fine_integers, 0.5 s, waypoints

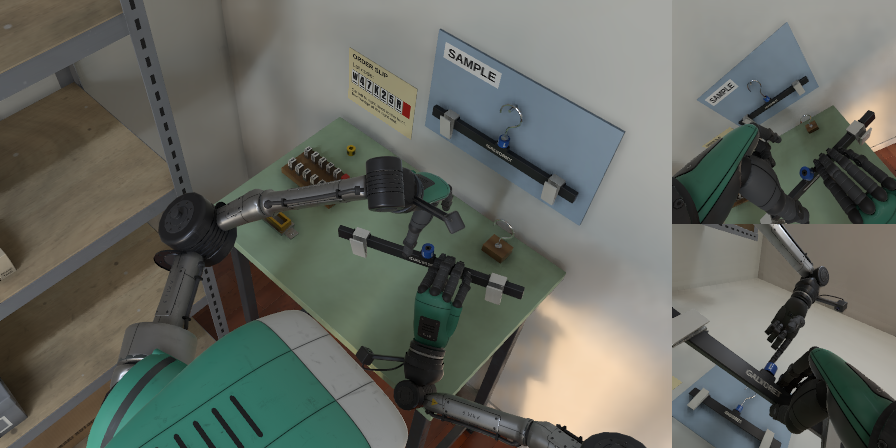R 535 -32 202, 100 8 4, -5 12 99, 18, tips 14 21 124, 20 55 126, 4 55 126, -13 54 122, -28 49 109. L 539 10 278, 3 -4 -100, -99 16 -3, 70, tips 15 11 123, 15 -104 124, 7 -44 75, -10 -40 66, -22 -40 59. Base. Camera -115 -176 1144, 54 29 -79, 48 -88 0
53515,-3190,20210,10480,12914,11946,1827,1422,2132,12442,2018,5455,12647,393,5463,12590,-1265,5385,12221,-2780,4940,10937,53902,1009,27802,20270,-23935,700,6991,1509,1074,12312,1494,-10430,12400,651,-4405,7455,-992,-4011,6602,-2176,-3952,5926,0,0,0

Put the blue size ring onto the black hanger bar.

51177,-1575,16775,11121,12496,12019,352,1599,5134,11548,1957,3741,11939,433,4870,12299,-1216,5058,12083,-2725,4867,10911,57616,-750,25350,20269,-24406,1303,3269,1522,-1559,12447,1500,-7521,12525,653,-4403,7444,-994,-4004,6562,-2166,-3953,5935,13,-4,1
